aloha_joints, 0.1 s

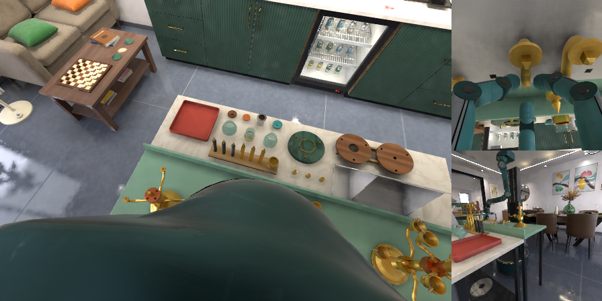R joints 48 -13 90 -21 -54 -88, 293 -201 822, 47 4 -88, 47 83 29, 27, tips 0 -18 153, 15 9 153, -25 15 152. Torso joints 844. Base. Camera 91 18 1719, 44 13 -89, 28 -96 0
[0.835, -0.226, 1.575, -0.371, -0.936, -1.540, 0.18, 0.000, -0.018, 0.153, 0.015, 0.009, 0.153, -0.025, 0.015, 0.152, 0.844, 0.000, 0.000, 0.000]

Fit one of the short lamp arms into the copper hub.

[0.832, -0.226, 1.567, -0.375, -0.931, -1.533, 0.18, 0.000, -0.018, 0.153, 0.015, 0.009, 0.153, -0.026, 0.015, 0.152, 0.844, 0.000, 0.000, 0.000]
